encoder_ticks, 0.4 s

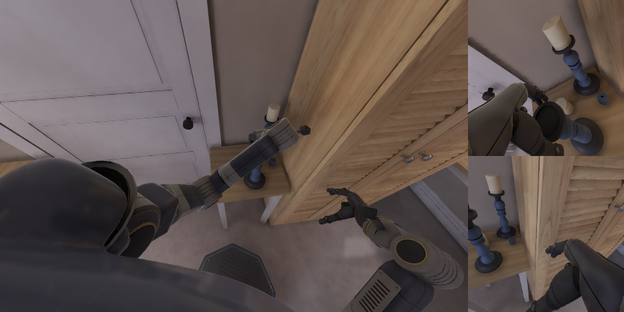R joints -5 -7 26 131 33 -88 10, 382 -189 983, 9 49 -87, 98 -18 0, 96, tips 15 -12 123, 23 106 124, 6 106 125, -10 40 66, -22 39 60. L joints -8 38 -30 90 -19 -111 64, 523 80 987, 0 0 -100, -78 -62 0, 80, tips 15 1 124, 23 -94 125, 7 -94 125, -10 -40 66, -21 -39 59. Torso joints 643. Base. Camera 102 27 1496, 55 23 -80, 39 -92 0
1996,1971,2345,3541,2422,1049,2161,96,15,-12,123,23,106,124,6,106,125,-10,40,66,-22,39,60,1958,2481,1712,3075,1837,786,2775,80,15,1,124,23,-94,125,7,-94,125,-10,-40,66,-21,-39,59,643,0,0,2048

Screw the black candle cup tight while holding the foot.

1997,1971,2345,3541,2422,1049,2161,96,15,-12,123,23,106,124,6,106,125,-10,40,67,-21,39,60,1959,2481,1710,3072,1837,789,2770,69,15,-5,124,23,-88,125,7,-89,125,-10,-40,65,-21,-39,59,643,0,0,2048
